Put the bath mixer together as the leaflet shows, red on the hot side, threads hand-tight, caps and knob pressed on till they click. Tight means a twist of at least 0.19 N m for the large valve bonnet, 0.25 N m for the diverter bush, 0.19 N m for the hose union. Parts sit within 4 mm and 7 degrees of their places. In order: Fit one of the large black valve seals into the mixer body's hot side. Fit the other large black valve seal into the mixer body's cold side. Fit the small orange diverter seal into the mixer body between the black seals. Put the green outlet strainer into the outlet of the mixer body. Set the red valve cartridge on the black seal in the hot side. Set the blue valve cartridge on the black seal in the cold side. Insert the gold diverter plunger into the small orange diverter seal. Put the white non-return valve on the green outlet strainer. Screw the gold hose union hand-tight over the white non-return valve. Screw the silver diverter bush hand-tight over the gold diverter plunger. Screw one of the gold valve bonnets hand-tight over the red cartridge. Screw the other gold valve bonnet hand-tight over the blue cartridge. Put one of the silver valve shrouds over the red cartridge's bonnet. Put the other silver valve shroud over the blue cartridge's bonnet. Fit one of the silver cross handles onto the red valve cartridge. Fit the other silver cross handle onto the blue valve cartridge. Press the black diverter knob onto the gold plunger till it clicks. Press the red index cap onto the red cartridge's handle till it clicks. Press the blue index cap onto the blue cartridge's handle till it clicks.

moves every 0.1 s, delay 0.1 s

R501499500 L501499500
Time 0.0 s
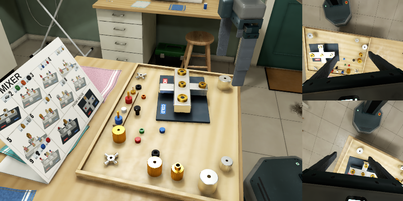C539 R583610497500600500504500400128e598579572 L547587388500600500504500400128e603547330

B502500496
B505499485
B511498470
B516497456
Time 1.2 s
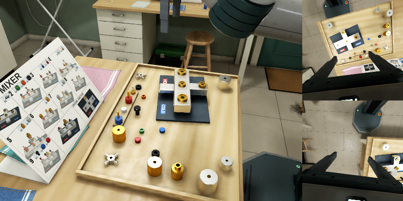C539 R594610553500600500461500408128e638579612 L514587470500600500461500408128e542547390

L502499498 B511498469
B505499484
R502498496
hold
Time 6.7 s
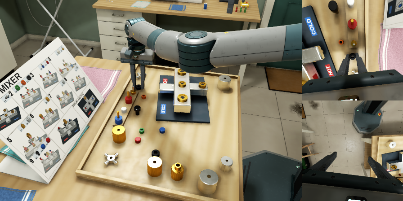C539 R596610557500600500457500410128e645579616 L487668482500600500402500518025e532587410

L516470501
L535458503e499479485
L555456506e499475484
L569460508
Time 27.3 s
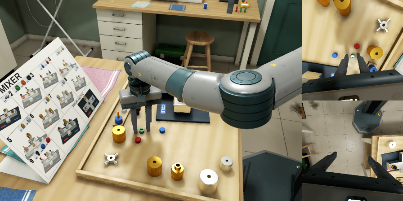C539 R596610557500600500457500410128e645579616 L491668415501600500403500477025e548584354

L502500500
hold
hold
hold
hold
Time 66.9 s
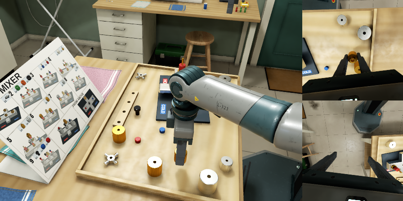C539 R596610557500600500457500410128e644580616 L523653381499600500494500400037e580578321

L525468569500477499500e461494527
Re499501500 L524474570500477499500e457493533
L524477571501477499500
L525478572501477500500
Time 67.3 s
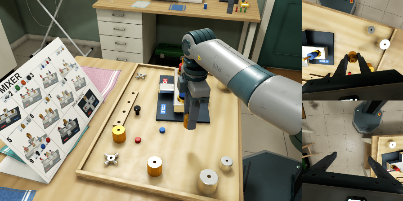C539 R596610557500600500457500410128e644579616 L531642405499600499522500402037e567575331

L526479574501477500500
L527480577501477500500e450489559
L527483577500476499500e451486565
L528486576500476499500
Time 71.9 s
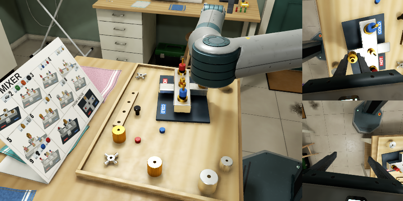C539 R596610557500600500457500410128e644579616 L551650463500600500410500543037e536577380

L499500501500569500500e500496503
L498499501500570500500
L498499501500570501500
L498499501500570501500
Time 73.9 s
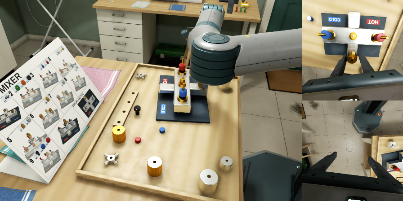C539 R596610557500600500457500410128e644579616 L551650464500600500458500591049e536576380

L501499500500431500500e499502501
L501498500500431500500
L501499500500431500500
L501500500500431500500e499502501
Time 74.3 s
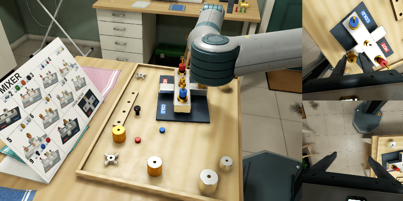C539 R596610557500600500457500410128e645579616 L551650464500600500408500539049e536577380

L500500499500431500500
L500499499500431500500
L501499499500431500500e499500501
L501499500500431500500
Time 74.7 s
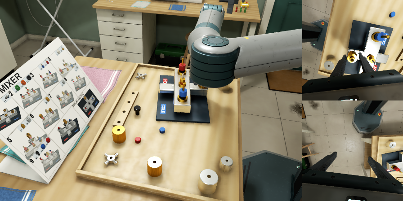C539 R596610557500600500457500410128e645579616 L551650464500600500410500456049e536577380

L501499500500431500500
L501499500500431500500
L501499500500431500500
L501499500500431500500e499500501
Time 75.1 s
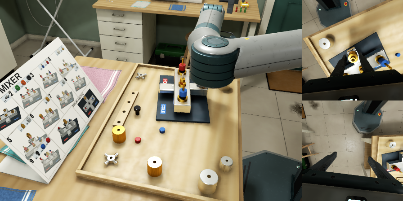C539 R596610557500600500457500410128e645579616 L551650464500600500473500404049e536578380

L501500500500431500500
L501499500500431500500
L501499499500431500500
L501499499500460500500
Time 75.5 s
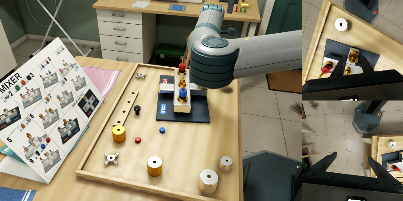C539 R596610557500600500457500410128e644579616 L551650464500600500562500421049e536579380

L502499499500506500500
L502499500500545500479e499496501
L502499500500563500500
L501500500501568500500
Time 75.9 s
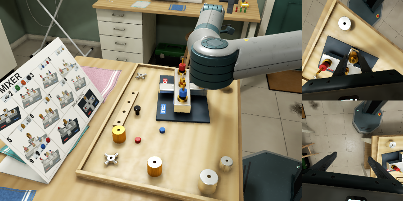C539 R596610557500600500457500410128e644579616 L551650463500600499528499404037e536578380

L499500502501569500500
L499500502501569500500e500499500
L499500502501569500500
L499500502501570500500
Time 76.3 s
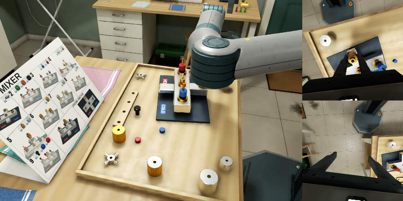C539 R596610557500600500457500410128e644579616 L551650463500600499447500415037e536578380

L499499502501570500500
L499499502501570500500e499498501
L500499502501569500500
L500500503500569500500
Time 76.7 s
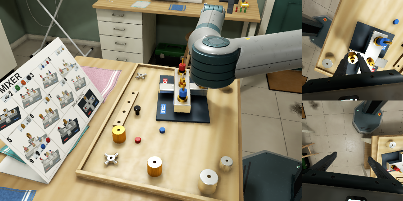C539 R596610557500600500457500410128e644579616 L551650463500600500400500494037e536577380

L500499503500569500500e498499502
L500499503500570500500
L500499503500570500500
L500499503500569500500e500498502
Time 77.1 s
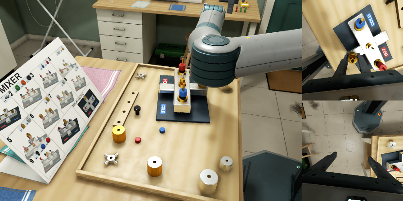C539 R596610557500600500457500410128e644579616 L551651463500600500423500563037e536577380

L501499503500569500500
L501499503500569500500
L501499503500570500500e499497503
L501499503500570500500
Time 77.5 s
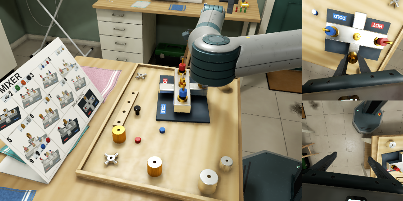C539 R596610557500600500457500410128e644579616 L551651463500600500496500600037e536576380

L501499503500570500500
L501499502500569500500
L501499502500569500500e499499503
Re498504499 L501499502500569500500
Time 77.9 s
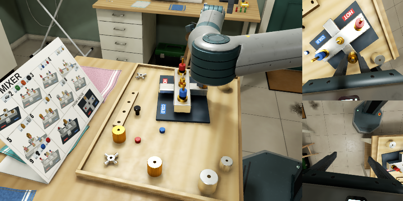C539 R596610557500600500457500410128e645579616 L551651463500600500572500569037e536576380

L501499502500559500500e499497503
L501499501500537500500
hold
hold
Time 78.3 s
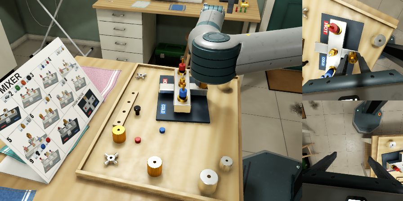C539 R596610557500600500457500410128e644579616 L551651463500600500597500523037e536575380

hold
hold
L500499501500477500515
L500499501500453500513
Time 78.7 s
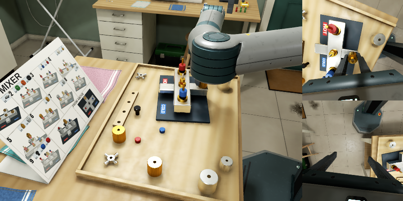C539 R596610557500600500457500410128e644579616 L551651463500600500596500529038e536575380

L500499501500436500500
L501499500500432500500e500501502
L501499499499431500500
L502499499500431500500
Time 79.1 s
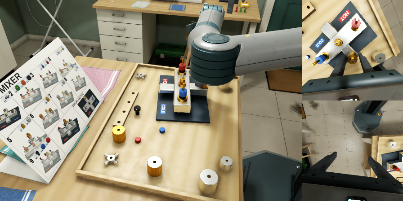C539 R596610557500600500457500410128e644580616 L551651463500600500546500589050e536576380

L501499500500431500500e499502502
L501500500500431500500
L501499500500431500500
L501500500500431500500e499502502
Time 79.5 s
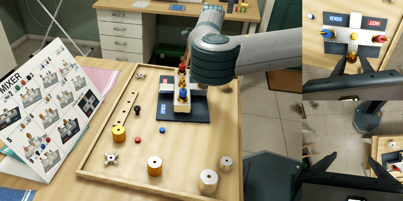C539 R596610557500600500457500410128e644579616 L551651464500600500454500589050e536576380

L501499500500431500500
L501499500500431500500
L501499500500431500500e499501502
L501500500500431500500
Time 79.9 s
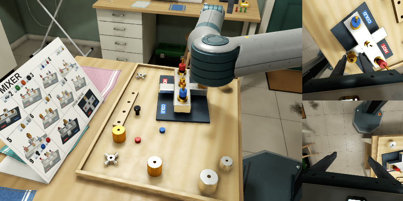C539 R596610557500600500457500410128e644580616 L551651464500600500406500534050e536577380

L501500500500431500500
L501499499500431500500e499501501
L501499499500431500500
L501499499500431500500
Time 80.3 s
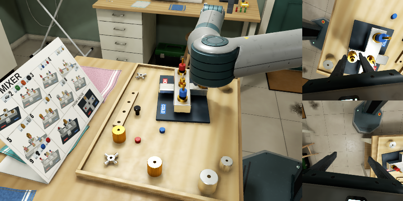C539 R596610557500600500457500410128e644580616 L551651464500600500418500443050e536577380

L501499499500431500500
L501499500500431500500e499501500
L501499500500431500500
L501499500501431500500
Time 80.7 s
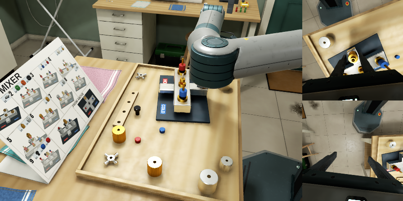C539 R596610557500600500457500410128e644580615 L551651464500600500478500403050e536578381

L501499499501431500500
L501499499500431500500
L501499499500434500500e500502501
L501499500500469500500
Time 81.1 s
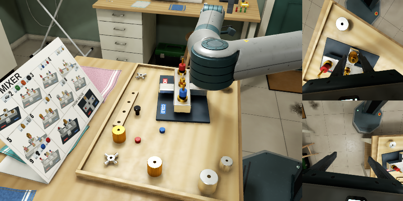C539 R596610557500600500457500410128e644580615 L551651463500600500558500418050e536579380

L501500500500515500479
L501500499500550500500
L500500500500565500500e499497500
L499500501501569500500
